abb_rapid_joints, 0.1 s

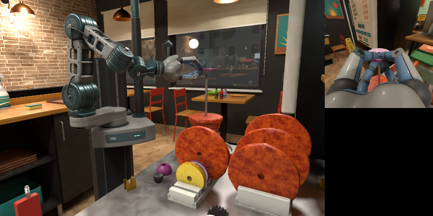R joints 53 -97 0 135 -52 -28 101, 301 342 368, 3 100 -5, 71 -6 -70, 8, tips 0 -14 155, 14 0 155, 0 14 156, -14 0 156. Torso joints 565. Base. Camera 1122 -96 382, -93 31 -19, 32 95 -3
MoveAbsJ [52.6,-97.3,0.1,134.7,-51.6,-28.1,101.2], vmax, fine, tool0;
g_MoveTo 8.5;
Set_thumb [0.0,-13.9,154.9];
Set_index [14.0,0.0,155.2];
Set_middle [0.0,13.6,155.7];
Set_ring [-13.6,0.0,156.0];
Set_torso [564.9];
Set_base [0.0,0.0,0.0];

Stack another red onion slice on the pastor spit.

MoveAbsJ [57.6,-101.2,6.2,133.1,-54.7,-30.4,96.1], vmax, fine, tool0;
g_MoveTo 0.0;
Set_thumb [0.0,11.1,138.8];
Set_index [-23.9,0.0,124.0];
Set_middle [0.0,-24.8,123.2];
Set_ring [25.9,0.0,122.7];
